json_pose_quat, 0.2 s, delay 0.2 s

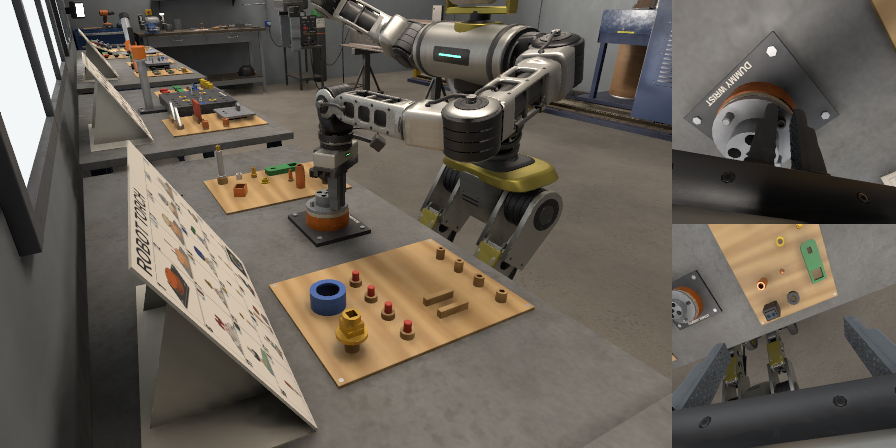R 368 -292 1141, 0 0 -100, -17 -99 0, 110. L 416 41 853, 0 0 -100, 80 59 0, 14. Base. Camera 814 836 1236, -40 -81 -44, -89 45 -2
{"right": {"position": [0.368, -0.292, 1.141], "rotation": [0.002, 0.996, -0.085, 0.000], "gripper": 0.110}, "left": {"position": [0.416, 0.041, 0.853], "rotation": [0.001, 0.450, 0.893, -0.001], "gripper": 0.014}, "base": [0.000, 0.000, 0.000]}

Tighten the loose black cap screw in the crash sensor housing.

{"right": {"position": [0.367, -0.292, 1.141]}, "left": {"position": [0.420, 0.042, 0.853], "rotation": [0.000, 0.702, 0.712, -0.002], "gripper": 0.000}}
